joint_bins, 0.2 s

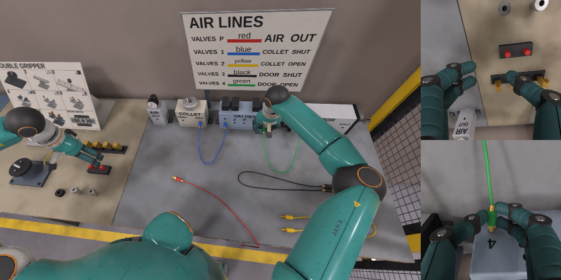R joints 77 57 -65 78 -99 79 125, 584 -273 53, 19 1 -98, -3 100 1, 6, tips 0 -11 145, 12 12 146, -12 13 146. L joints 76 96 -58 127 -78 85 132, 349 321 159, 8 -1 -100, 16 99 0, 40, tips 0 29 145, 12 -28 147, -12 -28 146. Torso joints 487. Base. Camera 106 -171 732, 51 14 -85, 13 -99 -8

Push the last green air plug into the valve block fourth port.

128 128 128 128 128 128 128 0 128 128 128 128 128 128 128 128 128 128 128 128 128 128 128 128 80 128 128 128 128 128 128 128 128 128 128 128 128 128
